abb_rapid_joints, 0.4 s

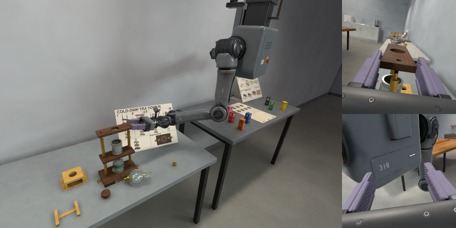R joints 53 71 -58 131 -30 78 -119, 227 -136 625, -71 70 10, 70 71 4, 81. L joints -9 2 23 85 56 14 -167, 322 657 297, 23 96 19, 97 -23 0, 57. Torso joints 548. Base. Camera -353 1162 757, 57 -70 -42, -76 -65 5
T_ROB_R: MoveAbsJ [52.9,71.4,-58.4,130.5,-30.0,78.1,-119.4], vmax, fine, tool0;
T_ROB_R: g_MoveTo 81.0;
T_ROB_L: MoveAbsJ [-8.9,1.7,23.3,85.3,56.1,13.9,-166.9], vmax, fine, tool0;
T_ROB_L: g_MoveTo 57.1;
Set_torso [548.3];
Set_base [0.0,0.0,0.0];

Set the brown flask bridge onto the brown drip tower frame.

T_ROB_L: MoveAbsJ [-8.7,1.7,23.4,84.3,56.2,14.5,-166.4], vmax, fine, tool0;
T_ROB_L: g_MoveTo 47.9;
Set_base [0.1,0.0,0.0];
